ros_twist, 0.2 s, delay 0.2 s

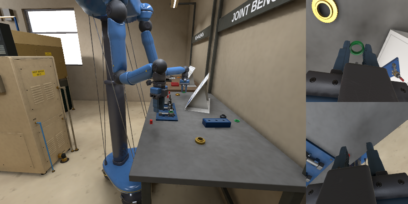R 364 -318 148, 0 0 -100, -34 -94 0, 38. L 406 472 65, 0 1 -100, 100 -3 0, 29. Base. Camera 568 -1009 424, -31 90 -31, 95 33 0

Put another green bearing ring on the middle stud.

right_twist: {linear: {x: 0.000, y: 0.000, z: 0.000}, angular: {x: 0.00, y: 0.00, z: 0.00}}
right_gripper: {position: 0.038}
left_twist: {linear: {x: -0.024, y: -0.226, z: 0.042}, angular: {x: 0.02, y: -0.03, z: -0.53}}
left_gripper: {position: 0.000}
cmd_vel: {linear: {x: 0.000, y: 0.000}, angular: {z: 0.00}}
